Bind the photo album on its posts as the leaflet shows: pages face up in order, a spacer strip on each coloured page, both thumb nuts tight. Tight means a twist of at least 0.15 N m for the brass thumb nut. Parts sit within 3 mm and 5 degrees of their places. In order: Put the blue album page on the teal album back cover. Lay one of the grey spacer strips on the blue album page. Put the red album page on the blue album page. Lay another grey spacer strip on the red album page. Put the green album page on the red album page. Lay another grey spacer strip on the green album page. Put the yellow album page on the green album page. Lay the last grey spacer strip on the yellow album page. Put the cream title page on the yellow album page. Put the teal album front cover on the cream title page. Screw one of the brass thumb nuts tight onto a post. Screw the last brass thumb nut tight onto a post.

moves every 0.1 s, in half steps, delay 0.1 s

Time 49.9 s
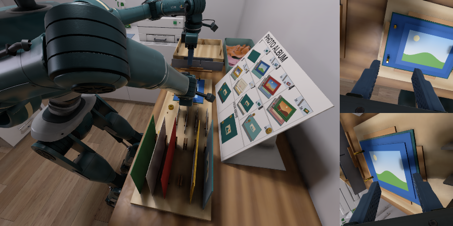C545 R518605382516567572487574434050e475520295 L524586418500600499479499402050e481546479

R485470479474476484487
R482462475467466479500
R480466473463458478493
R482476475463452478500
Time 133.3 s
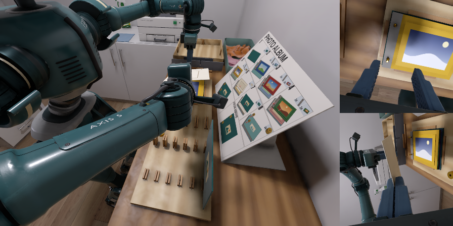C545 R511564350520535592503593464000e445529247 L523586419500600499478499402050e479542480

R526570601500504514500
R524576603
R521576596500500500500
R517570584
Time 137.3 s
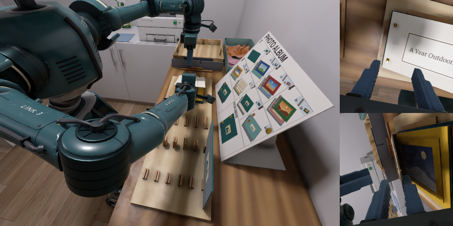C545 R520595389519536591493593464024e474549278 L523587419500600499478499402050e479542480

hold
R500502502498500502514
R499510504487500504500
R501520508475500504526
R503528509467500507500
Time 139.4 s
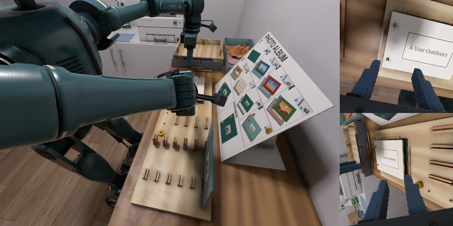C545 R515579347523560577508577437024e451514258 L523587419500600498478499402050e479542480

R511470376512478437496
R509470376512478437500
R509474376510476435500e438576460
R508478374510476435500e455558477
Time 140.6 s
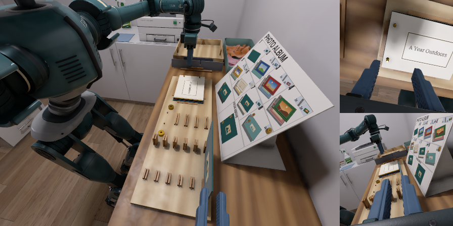C545 R516574271524502597597505476016e434554240 L523586419500600499478499402050e479542480

R505558505
R503528509
hold
R502502502
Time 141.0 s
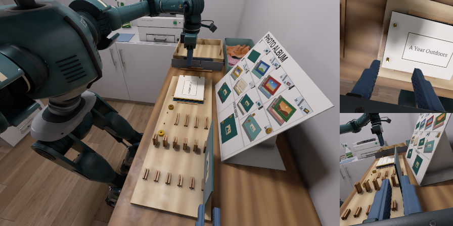C545 R517587270521500598598500479016e440561244 L523587419500600499478499402050e479542480

hold
hold
R503508507
R504518513
R507530521
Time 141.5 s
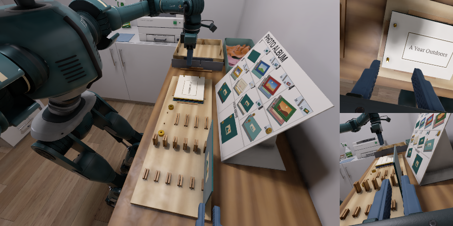C545 R517588271521500598598500479016e440561244 L523587419500600499478499402050e479542480

R510536528
R511534534
R507530533
R505522531
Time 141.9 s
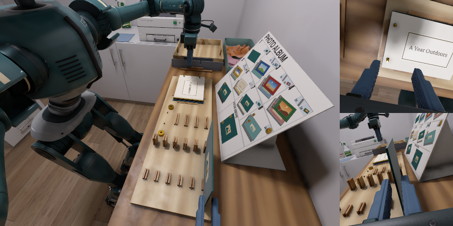C545 R519595277521500598598500479016e442565246 L523587419500600499478499402050e479542480

R504516525
R504508513
R501502504
hold
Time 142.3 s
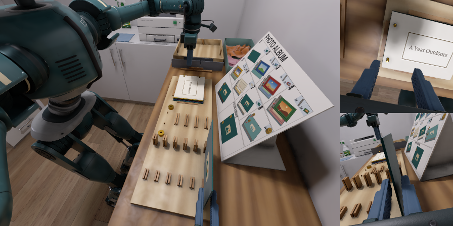C545 R520598282521500598598500479016e443567247 L523587419500600499478499402050e479542480

R500500500500500500484
hold
hold
hold
hold
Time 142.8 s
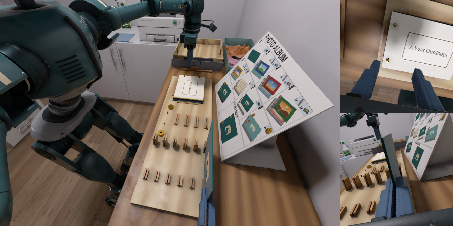C545 R520598282521500598598500479003e443567247 L523587419500600499478499402050e479542480

hold
R502482498e499484494
R502460500
R506432515
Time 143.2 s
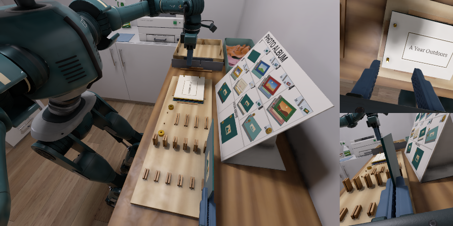C545 R520595282521500598598500479002e443565247 L523587419500600499478499402050e479542480

R507416533502500502500
R503428557501502516500
R498456577503504535500
R492480588504506549500e480470487
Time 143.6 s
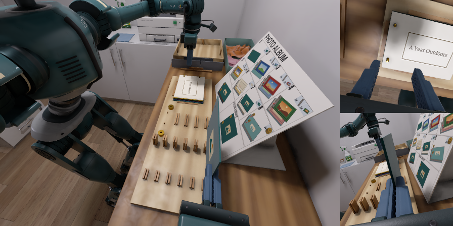C545 R521581291522502598597508478002e438558242 L523587419500600499478499402050e479542480

R488494589505508557500e487472490
R486502589504508561500e491472493
R486504589504508561500
R488504587504508561500
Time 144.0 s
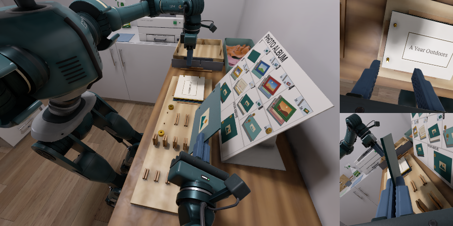C545 R519580310525508596584548474002e435552240 L523587419500600499478499402050e479542480

R489506585504508561500
R491506586504508561500
R491506586504508561500
R491504584504508561500e541466523 Le500502500
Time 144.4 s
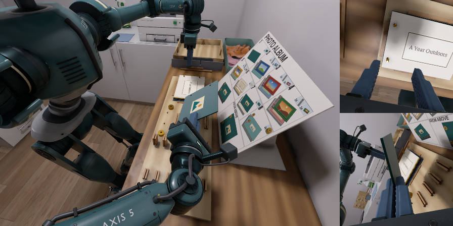C545 R516581328525517595553580472002e439548241 L523586419500600499478499402050e480543480

R491504584504508561500e546462530 Le500494500
R490506591505508559500e555466539
R492512600503506555500e560478546
R500520613502504541500e572498560
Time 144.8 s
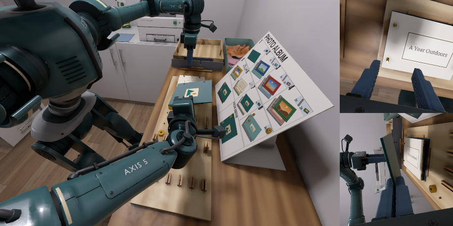C545 R514582347522524595512596473002e448540248 L523587419500600499478499402050e479542480

R511532623502504525500e576520571
R517544620502502512500
R522544607
R518532578
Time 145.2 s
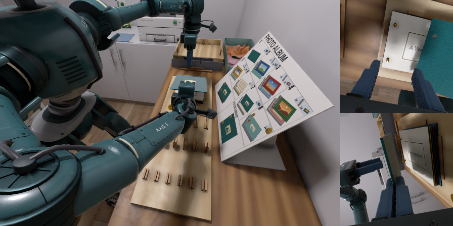C545 R516589372518527595494596474002e464543262 L523587419500600499478499402050e479542480

R513520547
R507508519
R503502505
hold
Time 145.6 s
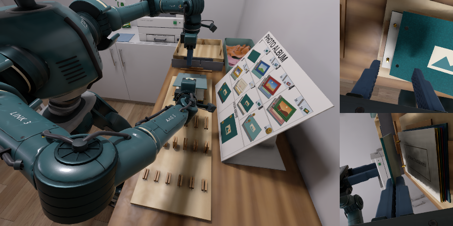C545 R519593381519526595495596474002e470549271 L523587419500600499478499402050e479542480

hold
R501500508
R501502518500502500500
R502504527
R500504524
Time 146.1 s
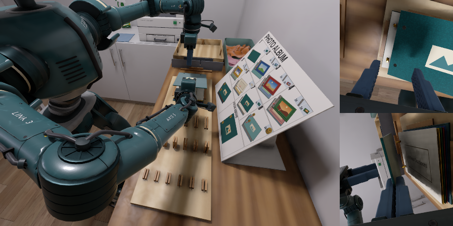C545 R519593383519526594495596474002e471550272 L523587419500600499478499402050e479542480

R499506516
R499506508
R499504504
hold
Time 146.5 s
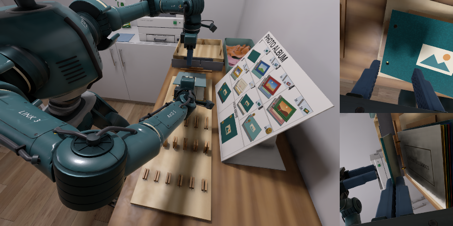C545 R519594386520527594495596474002e472552275 L523587419500600499478499402050e479542480

hold
hold
R500502498
R498504498
R498508498
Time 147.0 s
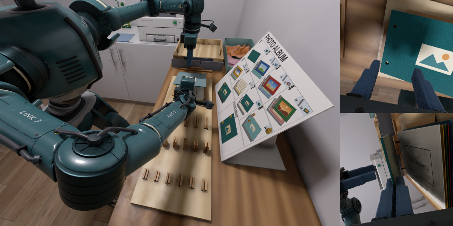C545 R519595387520527594495596474002e472552275 L523587419500600499478499402050e479542480

R498510500
R500512500
R500514500
R500512500
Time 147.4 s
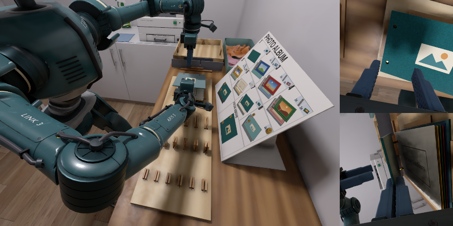C545 R519597386520525595495597475002e472554274 L523587419500600499478499402050e479542480

hold
hold
hold
R498500500500500500522
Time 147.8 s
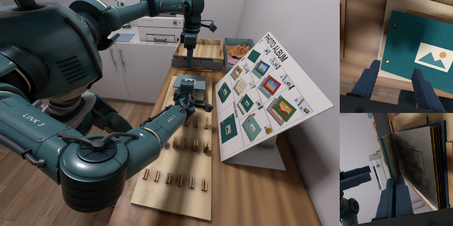C545 R519598387520526594495597474002e472555275 L523587419500600499478499402050e479542480

hold
hold
hold
hold
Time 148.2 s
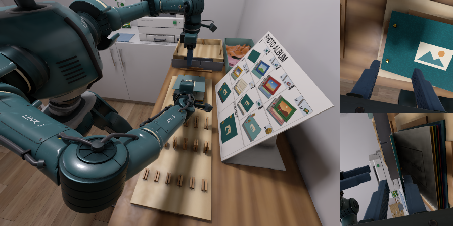C545 R518598387520526594495597474024e471555275 L523587419500600499478499402050e479542480

hold
R502500502496500501512
R501504506485500504500
R503508509477500504521
R500512510471500506500
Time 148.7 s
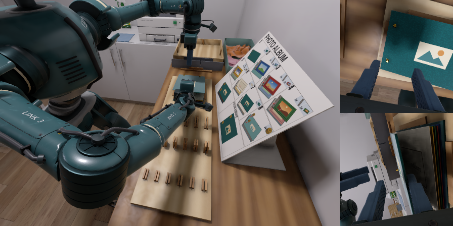C545 R519598387520531593494595470036e473551276 L523587419500600499478499402050e479542480

R500512500475500504500
R498508489483500503500
R495508479
R494506477
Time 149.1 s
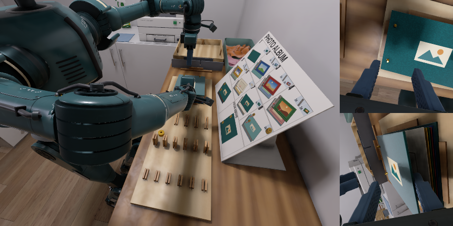C545 R519601387518546587491589455051e475538283 L523587419500600499478499402050e479542480

R496510477 L500500498500494500500
R499514482 L499500496500488500500
R498514486 L495502491500474500503
R498506486 L493504483500458500500
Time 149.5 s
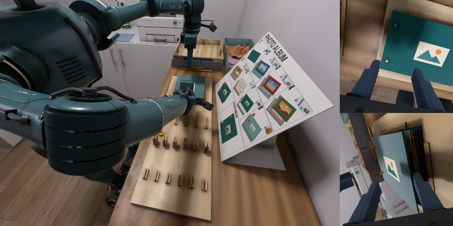C545 R518603382518547586490588454051e474538279 L523587418500600499482499402050e480542480

R497494483 L488506476500438500493
R495480479 L484510471500420500500
R493466465 L481512467500406502494e515494484
R493454442 L480512462500396502500
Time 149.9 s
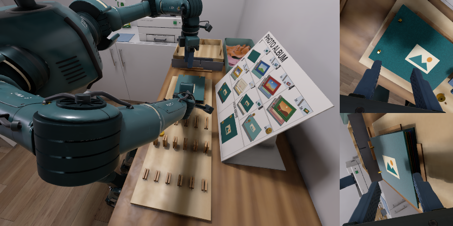C545 R517602379518547586490588454050e473537276 L521588414501600499525499403046e482542478

R487446417 L482510461500392500497
R478440397 L482512461500392500500
R467442389e424434431 L484510461500392500500
R456452392e417444434 L486506461500390500500
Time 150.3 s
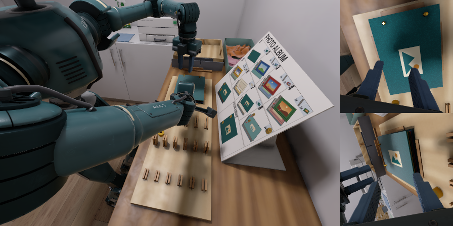C545 R514591362519547586490588454050e463527264 L516590406501600500585499448040e485542474

R446462396e408468429 L486502461500390500500
R436470395e393498420 L482502461500390500500
R430470392e377518418 L480500460500392500500
R430464392e366534424 L480500462500392500500
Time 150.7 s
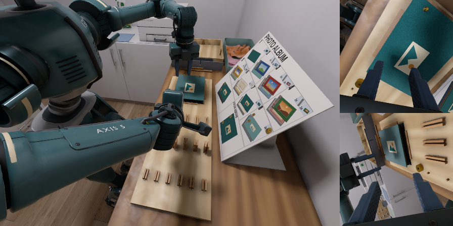C545 R503582340519547586491588454050e443520249 L512591398501600500597499524040e490541469

R434462392e366548438 L480500460500390498500
R438464393e372568453 L480504458500390500500
R438466393e372586466 L480508458500392500500
R434468392e379588481 L480516458500392500500
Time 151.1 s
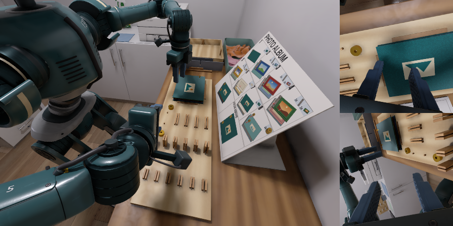C545 R489574317519546587491589454050e414530235 L508592389501600501551499586040e494540463

R432472394 L482522461500390500500
R437476399 L484524461500390500500
R450480417 L484524461500394500500e516498464
R466484444e465522507 L482524463500398500500e514500466
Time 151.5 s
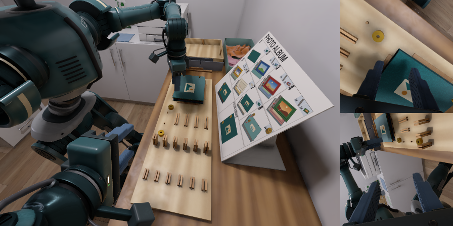C545 R475568295519547586491588454050e391546234 L504596380500600501474499597040e498541455

R481490469 L483520467500410500500
R494496487 L486516473498426500500
R499500496 L491514480500446500500
L494508487500466500500
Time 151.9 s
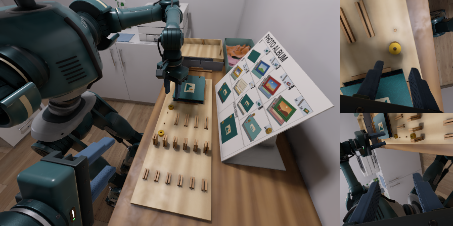C545 R470566287519547586490588454050e386549235 L500600373499600501421499561040e500541449

L497504493500482500500
L498502498500492500500
hold
hold
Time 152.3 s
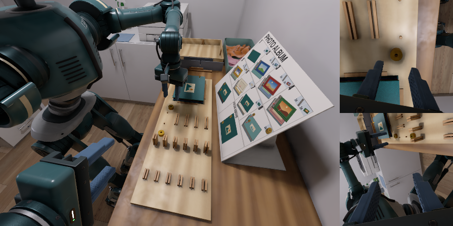C545 R470566287518547586490588454050e386549235 L500601371499600501411499546040e501542447

hold
L499508492500502500493
L496520485
L498538488
L501550494
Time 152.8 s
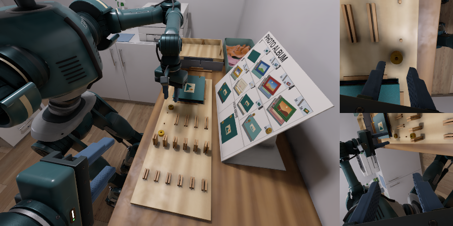C545 R470566287518547586490588454050e386549235 L499603370499600501412499547033e502543445

L500546498
L500532500
L500518502
L502506502498500500467
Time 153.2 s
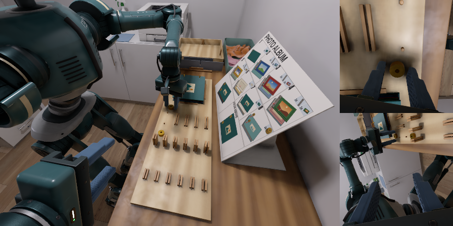C545 R470566287518547586490588454050e386549235 L499612369499600501412498547033e502548444

hold
L500500500500500500500
hold
L500496500
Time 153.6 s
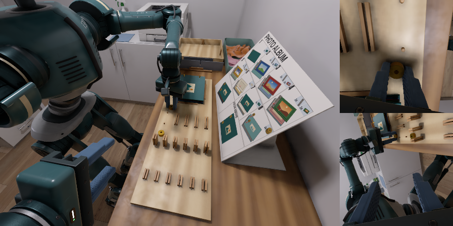C545 R470566287518547586490588454050e386549235 L500613369499600500412499547021e502548444

L498480500
L500462502500498500500
L516448517500490500500
L535446534500480500500
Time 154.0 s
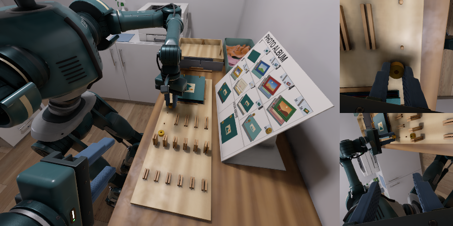C545 R470566287518547586490588454050e386549235 L499609369499600500411499547021e502546445

L557462560500468500500e479478555
L575480579500456500500e471484568
L583492590500450500500
L585498588502448500500
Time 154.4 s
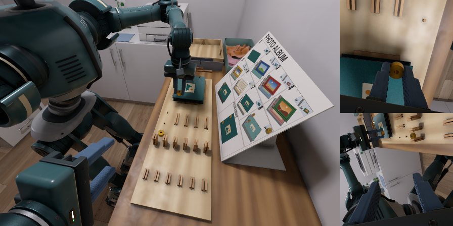C545 R470566287518547586490588454050e386549235 L511601381499600500403499526021e498542455

L586498586502448500500
L584498586500450498500
L576500585500456498500
L564506581500464498500
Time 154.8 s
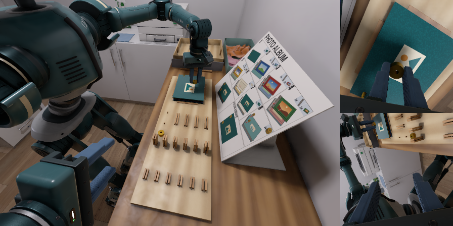C545 R470566287518547586490588454050e386549235 L529600399499600500401499488021e492542465

L544510566500478500500
L523508548
L508504524
hold
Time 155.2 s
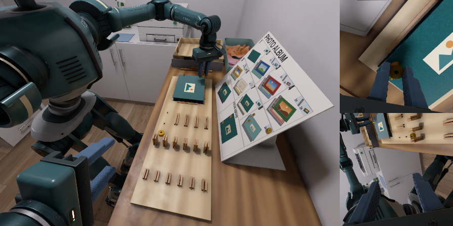C545 R470566287518547586490588454050e386549235 L539602413499600499404498471021e489544470

L500500500
hold
L500500502
L494500509
L491502517
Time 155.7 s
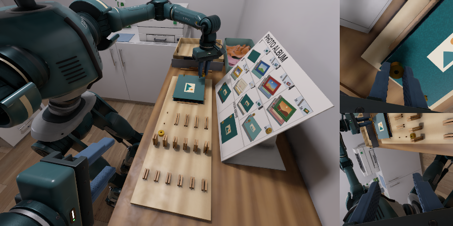C545 R470566287518547586490588454050e386549235 L539602414499600499404499471021e488544471

L489502520
L491504517
L494504511
L497504508
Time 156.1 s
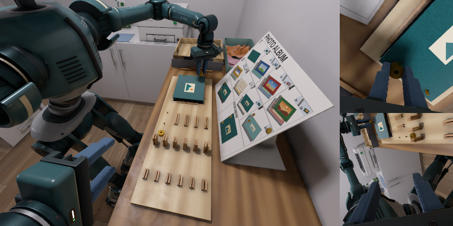C545 R470565287518547586490588454050e386549235 L537602418499600499404499471021e486544474

L497506504
L498508500
L500510500
L500510500
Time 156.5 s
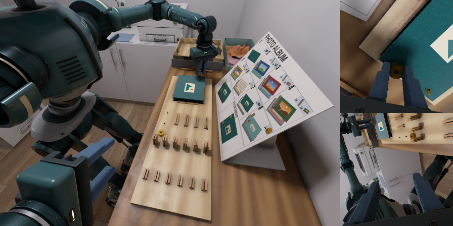C545 R470566287518547586490588454050e386549235 L537604419499600499404499471021e485545474

L500510500
L498508500
L498506500500498500500
hold
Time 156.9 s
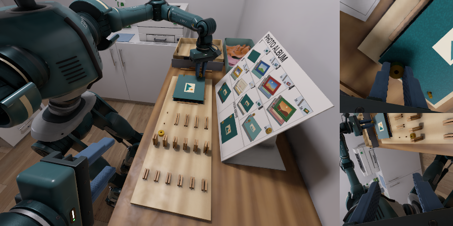C545 R470566287518547586490588454050e386549235 L537606419499600499404499471021e485545474

L498500500500500500500
hold
L498498500500508500500
L498500500500548500500e500492498
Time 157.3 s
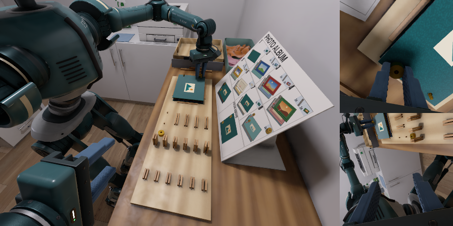C545 R470566287518547586490588454050e386549235 L537606419499600499404499471021e485545475

R500500500 L498500500500592500500
L498500500500616500500
L498500500500620500500
L500500500500620500500
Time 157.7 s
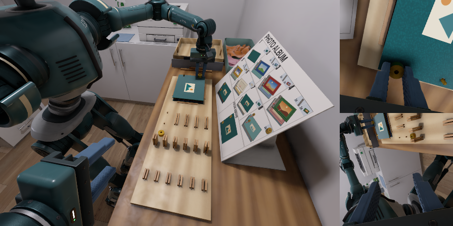C545 R470566287518547586490588454050e386549235 L536606419499600500403499525021e485545474

L500500500500620500500
Re500502500 L500500500500620500500e500496500
L498500500500620500500
L500502500500620500500
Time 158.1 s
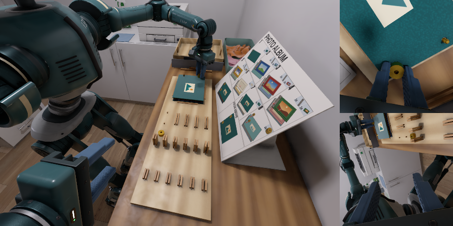C545 R470566287518547586490588454050e386549235 L536606419499600501456499590021e485545474

L500502500500620500500
L500502500500620500500
L500502500500620500500e500498502
L500502500500618500500
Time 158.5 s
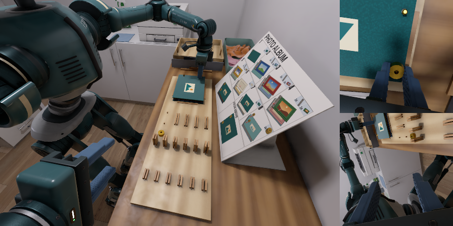C545 R470566287518547586490588454050e386549235 L536606420500600501541499591021e486545474

L500502500500618500500
L500502500500618500500
L500502500500620500500e500498502
L500502500500620500500
